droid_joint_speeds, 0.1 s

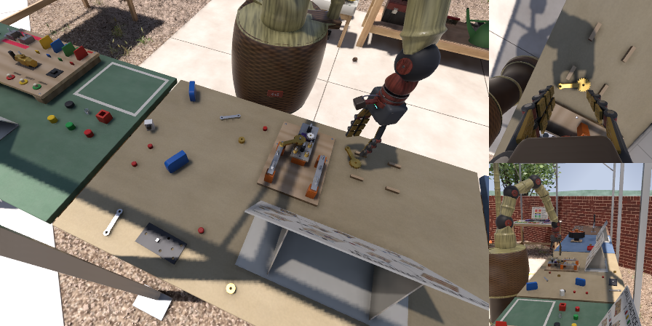R joints -32 17 39 98 -1 26 -71, 452 261 919, 0 -1 -100, 97 23 0, 67. Torso joints 315. Base. Camera 950 -89 1501, -55 -1 -83, -7 100 4

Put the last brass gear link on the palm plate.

[-0.08, 0.11, 0.01, -0.09, 0.03, -0.03, 0.05, 0.22, 0.000, 0.000, 0.000, 0.00]
